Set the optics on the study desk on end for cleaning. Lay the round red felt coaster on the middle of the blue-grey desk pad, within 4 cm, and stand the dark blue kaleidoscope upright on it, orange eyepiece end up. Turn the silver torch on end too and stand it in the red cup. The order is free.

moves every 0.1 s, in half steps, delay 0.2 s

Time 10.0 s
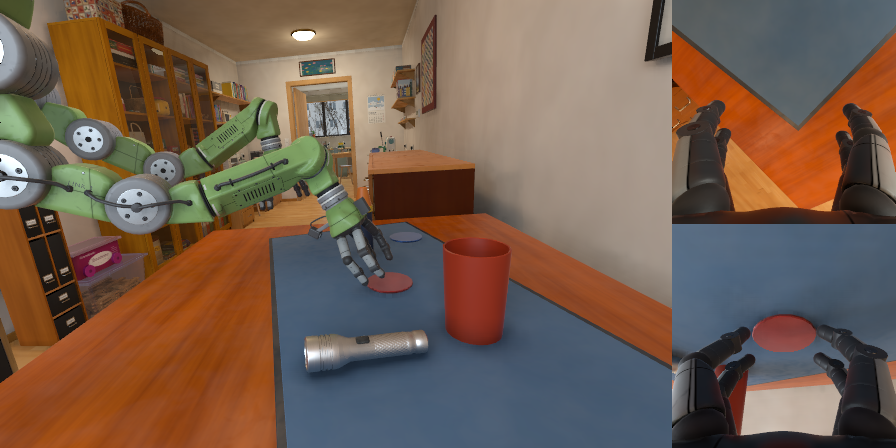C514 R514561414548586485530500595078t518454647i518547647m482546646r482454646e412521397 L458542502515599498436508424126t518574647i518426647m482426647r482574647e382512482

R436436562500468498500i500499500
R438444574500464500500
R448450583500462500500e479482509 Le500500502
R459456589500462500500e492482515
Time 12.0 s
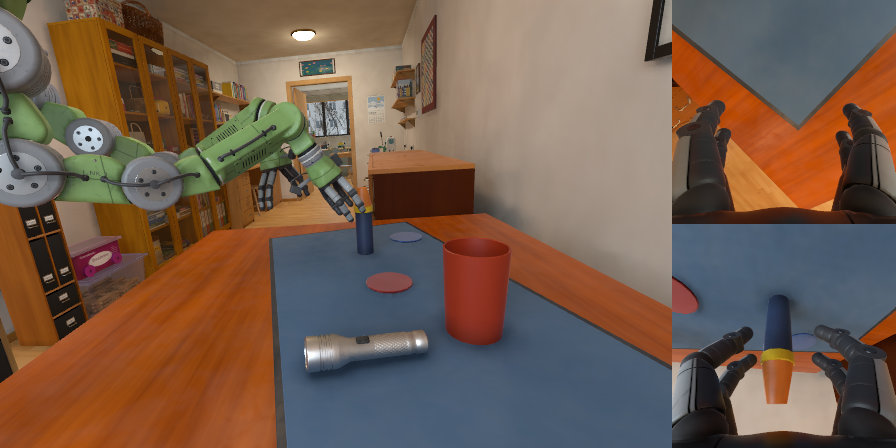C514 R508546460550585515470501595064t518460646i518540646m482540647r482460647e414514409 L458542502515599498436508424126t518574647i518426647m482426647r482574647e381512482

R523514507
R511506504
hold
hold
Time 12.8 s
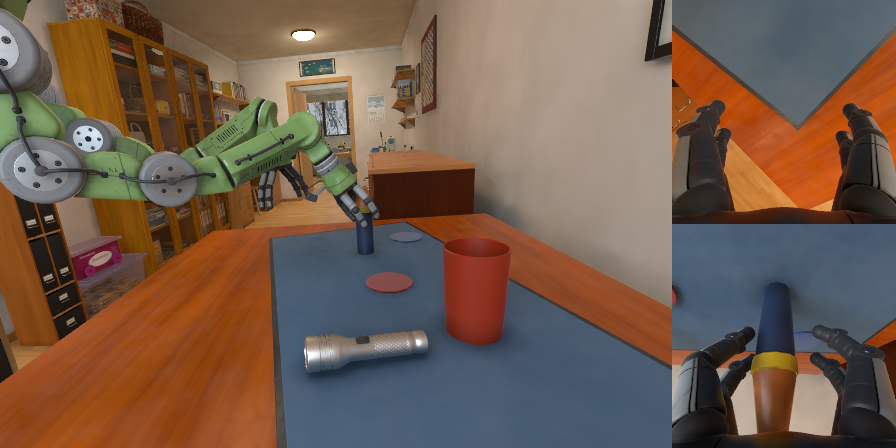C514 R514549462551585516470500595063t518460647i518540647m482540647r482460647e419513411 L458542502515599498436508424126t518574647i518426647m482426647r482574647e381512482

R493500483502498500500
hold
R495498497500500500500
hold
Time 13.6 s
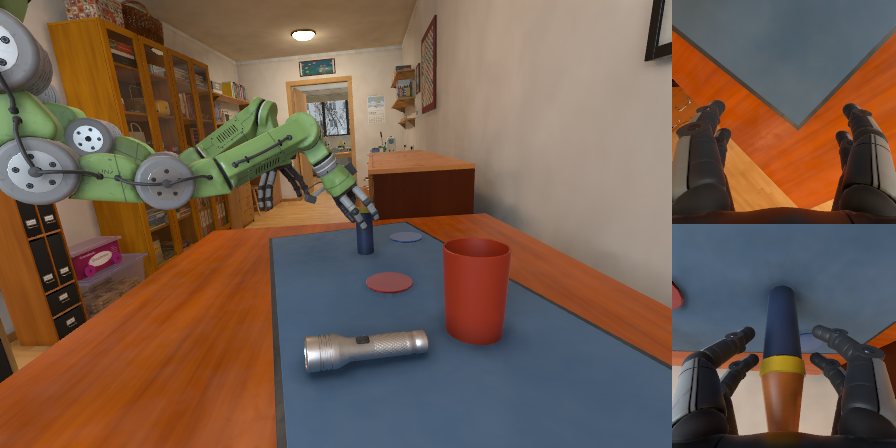C514 R513550460550585516470500595061t518462647i518539647m482539647r482461647e418514410 L458542502515599498436508424126t518574647i518426647m482426647r482574647e381512482

Rt500505500i500495500m500495500r500505500
Rt500505500i500495500m500495500r500505500
Rt500505500i500495500m500495500r500505500
Rt500505500i500495500m500495500r500505500
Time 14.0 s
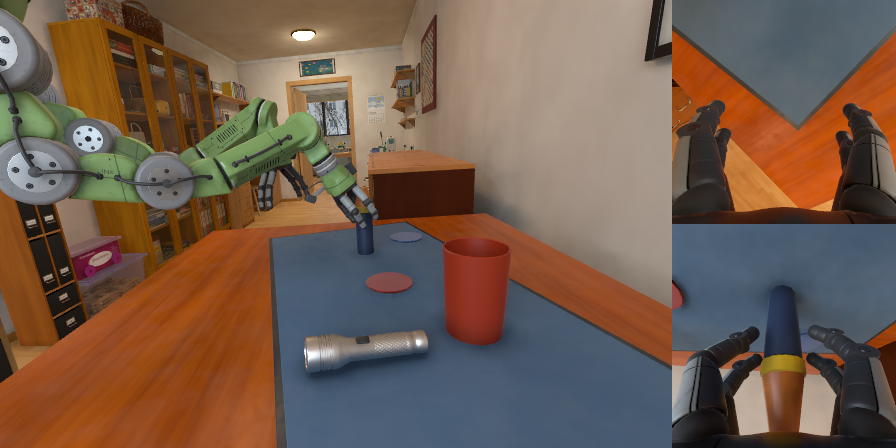C514 R513550460550585516470500595051t518467647i518534647m482534647r482466647e418514410 L458542502515599498436508424126t518574647i518426647m482426647r482574647e381512482

Rt500505500i500495500m500495500r500505500
Rt500505500i500495500m500495500r500505500
Rt500505500i500495500m500495500r500505500
Rt500505500i500495500m500495500r500505500
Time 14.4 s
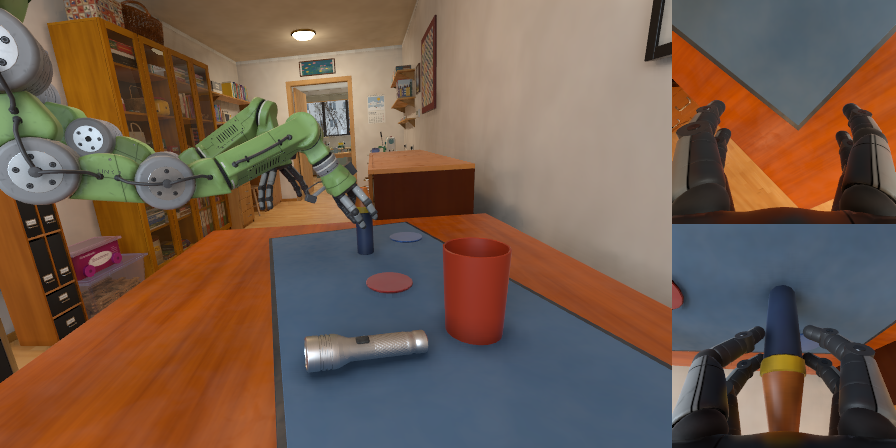C514 R513550460550585516470500595039t518473647i518528647m482528647r482472647e418514410 L458542502515599498436508424126t518574647i518426647m482426647r482574647e381512482

Rt500505500i500495500m500495500r500505500
Rt500501500i500495500m500495500r500505500
Rt500499500i500499500m500499500r500502500
Rt500506498i500492497m500492497r500508497
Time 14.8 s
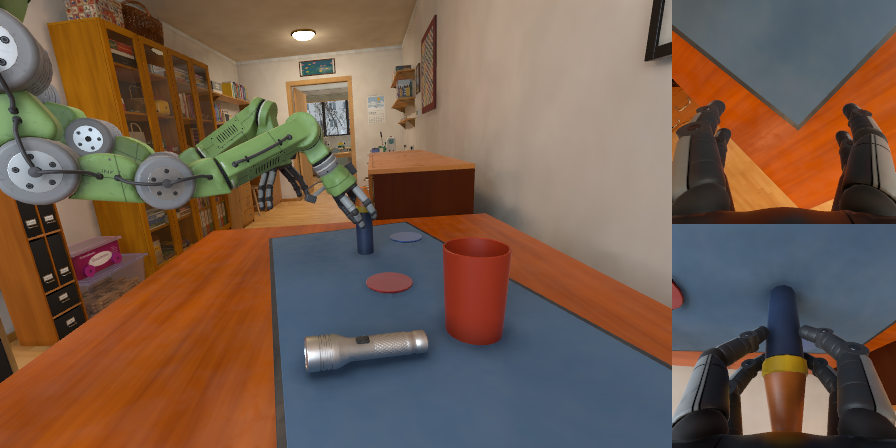C514 R513550460550585516470500595032t518476647i518524647m482524647r482476647e418514410 L458542502515599498436508424126t518574647i518426647m482426647r482574647e381512482

Rt500512496i500486495m500485495r500515495
R498496500
R498482498
R499466490i500487496
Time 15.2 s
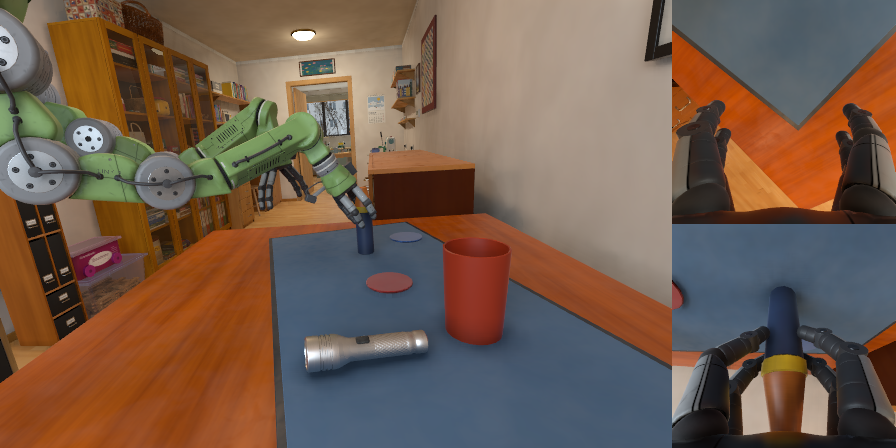C514 R513550460550585516470500595029t519478646i518523646m482522646r482478646e418514410 L458542502515599498436508424126t518574647i518426647m482426647r482574647e381512482

R502456469500502500500
R506456445498506502500t500511497i500485496m500486496r500514496
R512470419498508502500t500512496i500483494m500484494r500516494
R516484405500508502500t500513496i500481494m500482494r500518494
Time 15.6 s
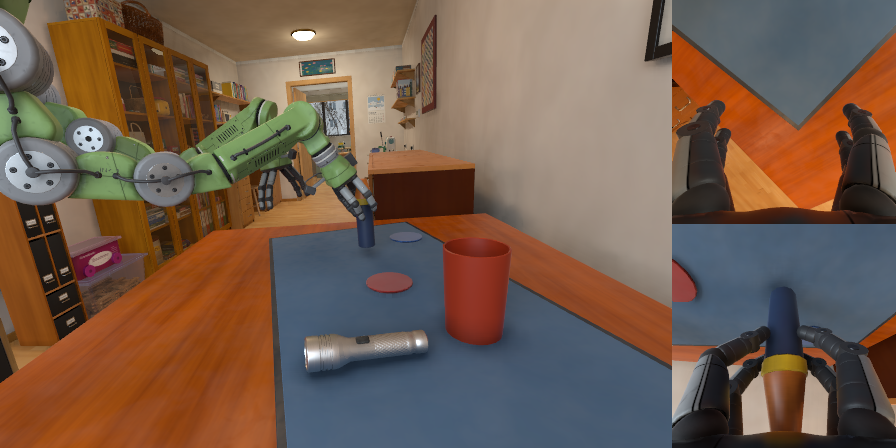C514 R514542454550585515471500596029t519478646i518523646m482522646r482478646e418512408 L458542502515599498436508424126t518574647i518426647m482426647r482574647e381512482

R517494396498508502500t500514495i500480493m500481493r500519493e500496462 Le502500502
R519494396498508502500
R515496399498508502500
R514496405498508502500
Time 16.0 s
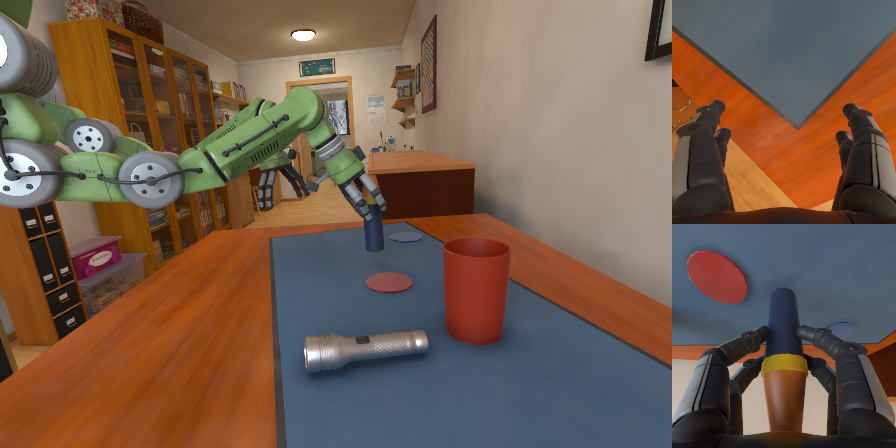C514 R518540432549586512477500597028t519479646i518522646m482522646r482479646e418512400 L458542502515599498436508424126t518574647i518426647m482426647r482574647e382513482

R512500417
R510506434498504500500
R506518457498504500500
R501524478500504500500
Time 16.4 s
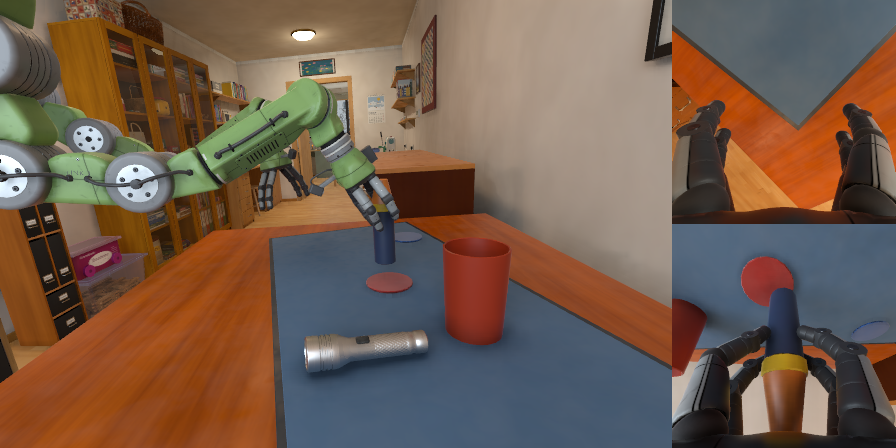C514 R521541413549587509481500598028t519479646i518522646m482522646r482479646e419512393 L458541502515599498436508424126t518574647i518426647m482426647r482574647e382513482

R499516492
hold
hold
R496496501
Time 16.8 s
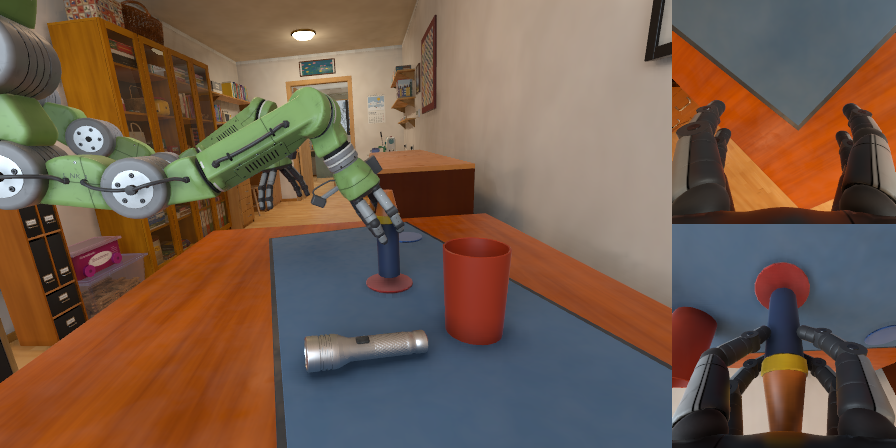C514 R521545411549587509482500598028t519479646i518522646m482522646r482479646e418514392 L458542502515599498436508424126t518574647i518426647m482426647r482574647e382513482

hold
hold
R496496501
hold
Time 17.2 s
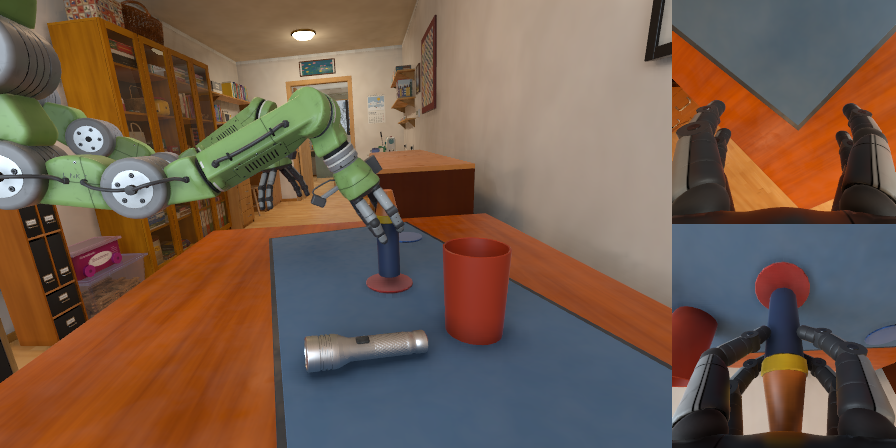C514 R521545411549587509482500598028t519479646i518522646m482522646r482479646e418514392 L458542502515599498436508424126t518574647i518426647m482426647r482574647e382513482

hold
hold
R496504501
R496512501
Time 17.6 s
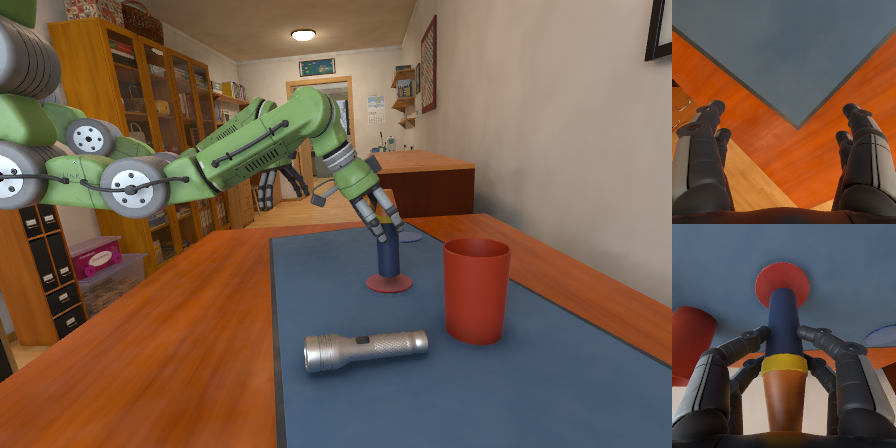C514 R521545411549587509482500598028t519479646i518522646m482522646r482479646e418514392 L458542502515599498436508424126t518574647i518426647m482426647r482574647e382513482

R496516501
R496514501
hold
hold
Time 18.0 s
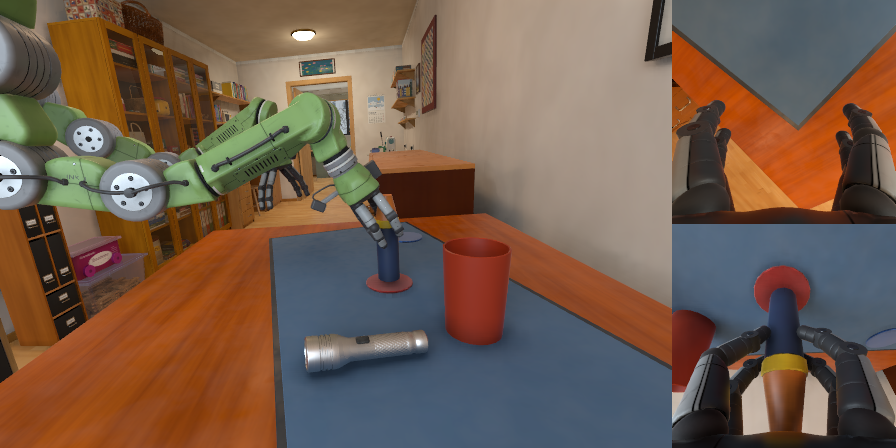C514 R521548411549587509482500598028t519479646i518522646m482522646r482479646e417515392 L458542502515599498436508424126t518574647i518426647m482426647r482574647e382513482

R496498501
hold
hold
hold
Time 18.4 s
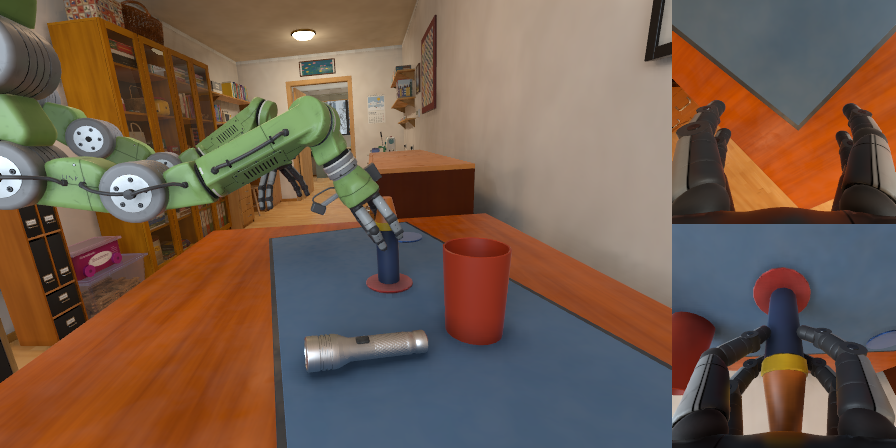C514 R521548411549587509482500598028t519479646i518522646m482522646r482479646e417515392 L458542502515599498436508424126t518574647i518426647m482426647r482574647e382513482

Rt499507498i500490497m500491498r500509498
Rt500501500i500499500m500499500r500501500
Rt500499500i500501500m500501500r500499500
Rt500498500i500501500m500501500r500499500
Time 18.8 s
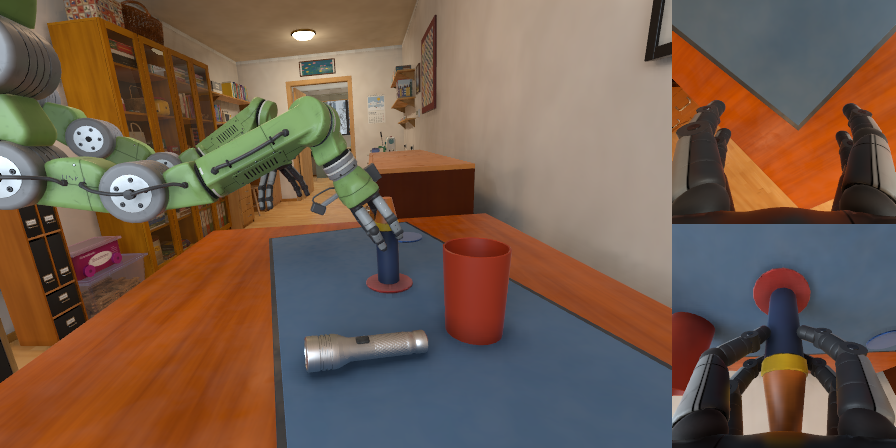C514 R521548411549587509482500598029t519478647i518523647m482523646r482478646e417515392 L458542502515599498436508424126t518574647i518426647m482426647r482574647e382513482

Rt500498500i500502500m500502500r500498500
Rt500498500i500502500m500502500r500498500
Rt500492500i500509500m500509500r500491500
Rt500488500i500512500m500512500r500487500
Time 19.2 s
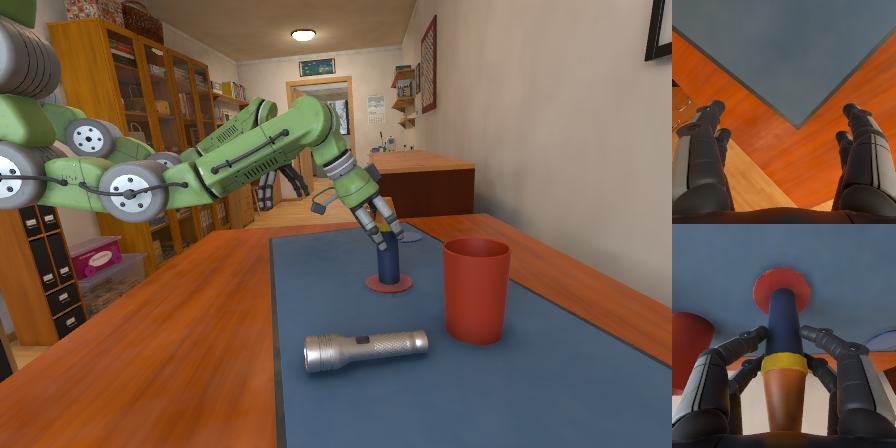C514 R521548411549587509482500598034t519475647i518525647m482525647r482476647e417515392 L458542502515599498436508424126t518574647i518426647m482426647r482574647e382513482

Rr500489500
hold
hold
hold
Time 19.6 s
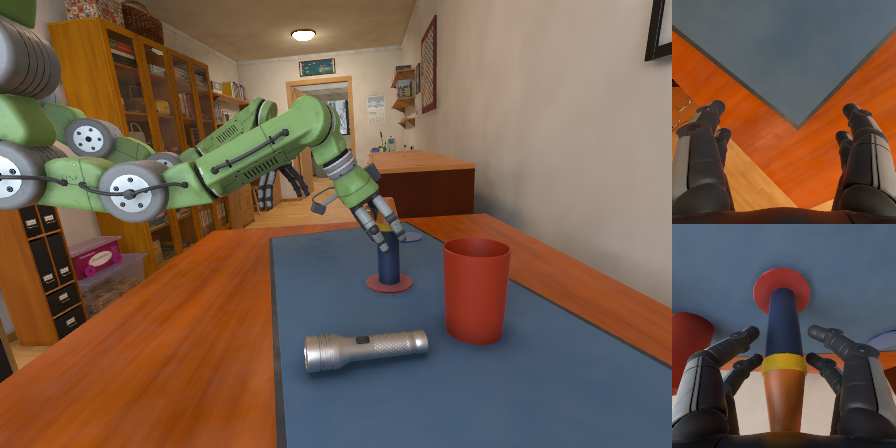C514 R521548411549587509482500598057t519464647i518537647m482536647r482464647e417515392 L458542502515599498436508424126t518574647i518426647m482426647r482574647e382513482

hold
hold
R484488498t499494500i500505500m500505500r500495500
R469478495498498500500t499489500i500510500m500510500r500490500
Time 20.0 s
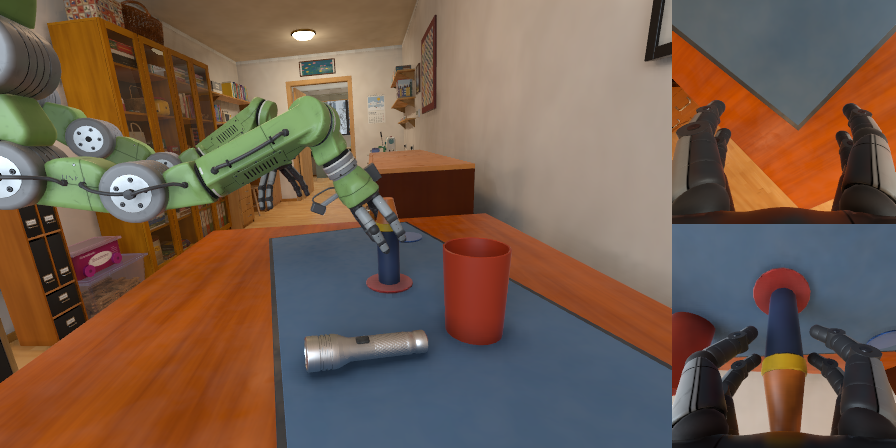C514 R521548411549587509482500598057t519464647i518537647m482537646r482463647e417515392 L458542502515599498436508424126t518574647i518426647m482426647r482574647e382513482

R450466489
R435458485
R427456468m500503500e447492486 Le502500502
R426462450e445496482
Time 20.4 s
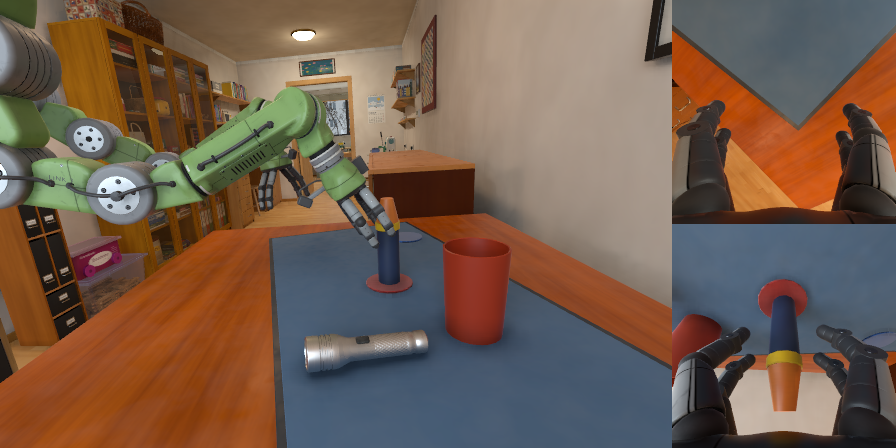C514 R511542409549587509482501598077t518453647i518546647m482546647r482454647e410516391 L458542502515599498436508424126t518574647i518426647m482426647r482574647e382513482

R441482426e456510478
R458502407e468514476
R469512397e474510478
R473514397498502502500
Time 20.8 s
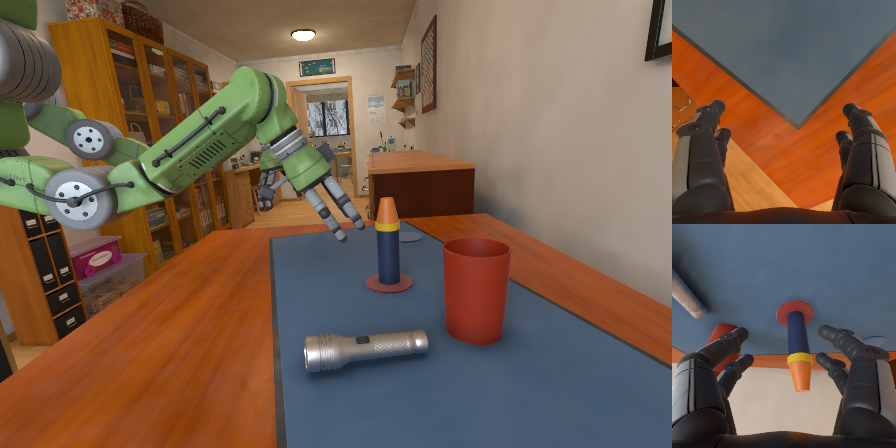C514 R499538395549587509481500598078t518453647i518547647m482547647r482454647e399517386 L458541502515599498436508424126t518574647i518426647m482426647r482574647e382513483

R471514399
R471514399
R471514401
R472512405
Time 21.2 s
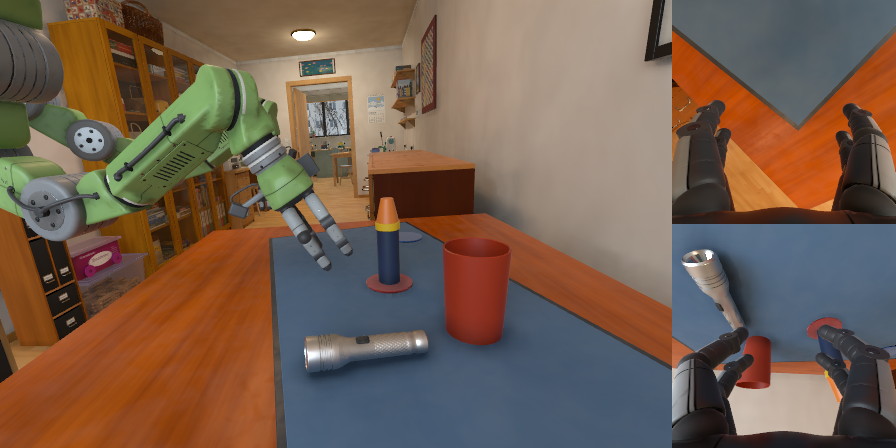C514 R492542370548587509482500598078t518453647i518547647m482547647r482454647e394519382 L458541502515599498436508424126t518574647i518426647m482426647r482574647e382513483

R475510415
R479510426
R483508442
R486504458
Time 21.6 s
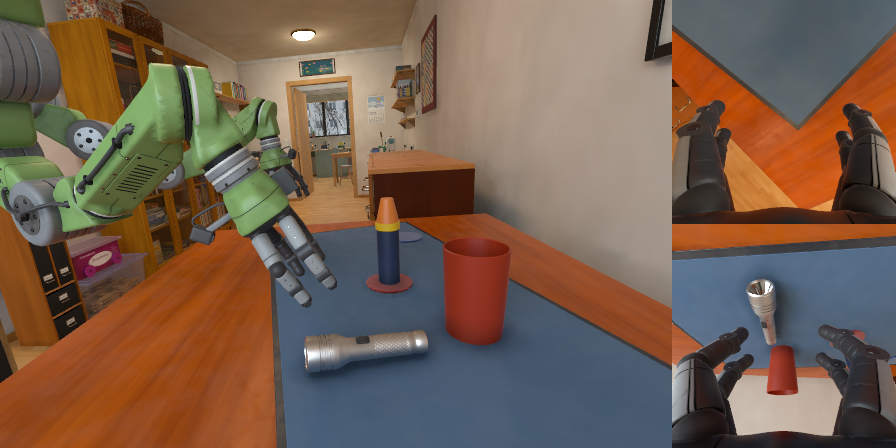C514 R488544355548587509482500598078t518453647i518547647m482547647r482454647e393519379 L458541502515599498436508424126t518574647i518426647m482426647r482574647e382513483

R491500479
hold
hold
R498498500
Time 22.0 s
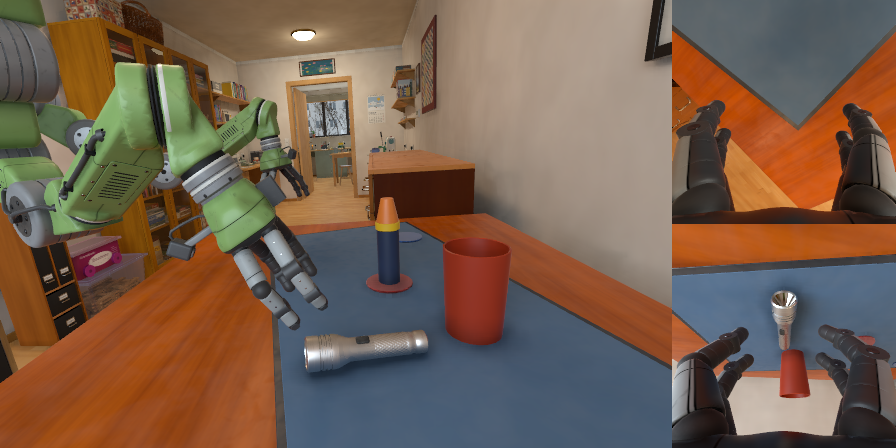C514 R486545349548587508482501598078t518453647i518547647m482547647r482454647e393519378 L458541502515599498436508424126t518574647i518426647m482426647r482574647e382513483

R498502498t500503500i500497500m500497500r500503500
R500518500t500505500i500495500m500495500r500505500
R503536504500502502500
R507556505t500505500i500495500m500495500r500504500
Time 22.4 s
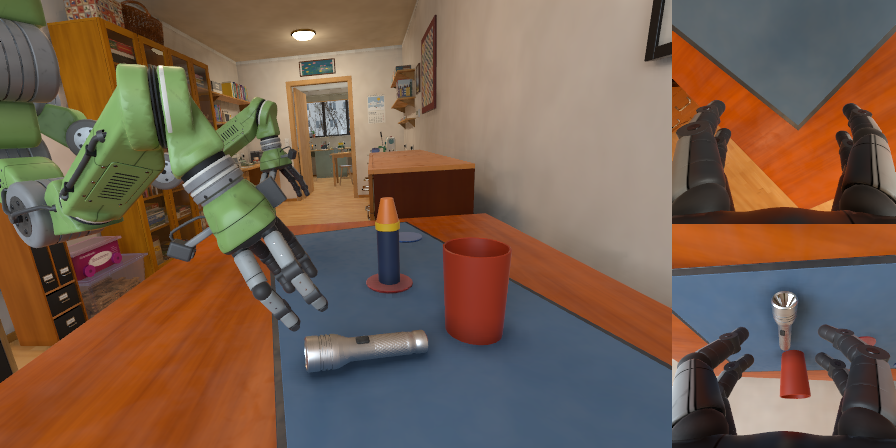C514 R486547349548587508482501598074t518455647i518545647m482545647r482456647e393520378 L458541502515599498436508424126t518574647i518426647m482426647r482574647e382513483

R508566503500502500500i500496500m500495500r500505500
R507564503t500508499i500489499m500489499r500512499
R505554503t500502500i500497500m500497500r500503500
R502540502t500499500i500501500m500502500r500498500e500526500 Le500496500
